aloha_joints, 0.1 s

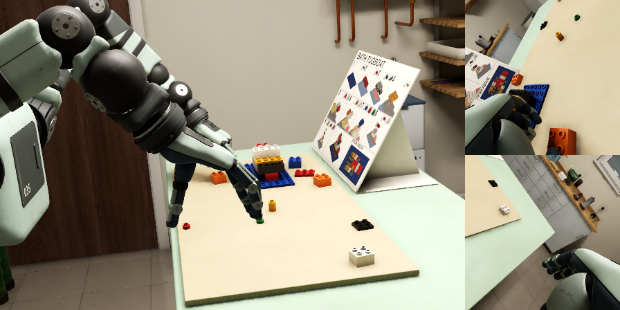R joints 158 69 53 103 77 -15 -68, 463 -371 214, 0 0 -100, 98 21 0, 81, tips 13 -10 103, 18 89 104, 3 89 105, -11 90 102. L joints 155 30 -30 113 -24 -14 -59, 456 376 48, 0 0 -100, -90 44 0, 22, tips 13 -15 90, 14 -64 91, 6 -36 62, -8 -34 55. Torso joints 602. Base. Camera 496 -1109 490, 0 96 -27, 100 -2 -8
[2.711, 0.528, -0.531, 1.969, -0.425, -0.238, -1.029, 0.28, 0.013, -0.015, 0.090, 0.014, -0.064, 0.091, 0.006, -0.036, 0.062, -0.008, -0.034, 0.055, 2.751, 1.202, 0.927, 1.792, 1.337, -0.264, -1.183, 1.00, 0.013, -0.010, 0.103, 0.018, 0.089, 0.104, 0.003, 0.089, 0.105, -0.011, 0.090, 0.102, 0.602, 0.000, 0.000, 0.000]

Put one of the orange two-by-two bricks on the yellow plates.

[2.696, 0.536, -0.528, 1.961, -0.428, -0.234, -1.034, 0.28, 0.013, -0.015, 0.091, 0.013, -0.063, 0.091, 0.006, -0.037, 0.062, -0.008, -0.034, 0.055, 2.750, 1.201, 0.927, 1.792, 1.335, -0.264, -1.183, 1.00, 0.013, -0.010, 0.103, 0.018, 0.089, 0.104, 0.003, 0.089, 0.105, -0.011, 0.090, 0.102, 0.602, 0.000, 0.000, 0.000]
